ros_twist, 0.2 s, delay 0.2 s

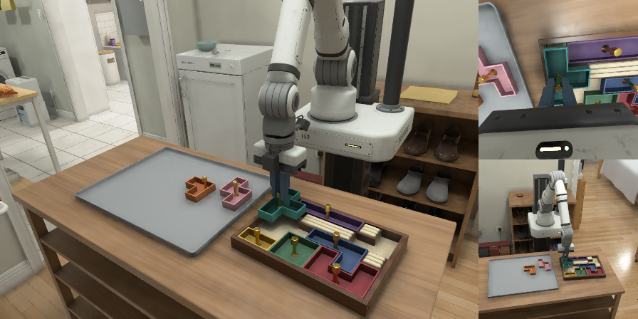R 526 65 935, 0 1 -100, 8 100 1, 12. Base. Camera 1131 409 1378, -71 -54 -45, -58 81 -6

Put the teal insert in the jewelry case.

twist: {linear: {x: -0.004, y: 0.002, z: -0.006}, angular: {x: 0.00, y: 0.00, z: 0.00}}
gripper: {position: 0.006}
cmd_vel: {linear: {x: 0.000, y: 0.000}, angular: {z: 0.00}}
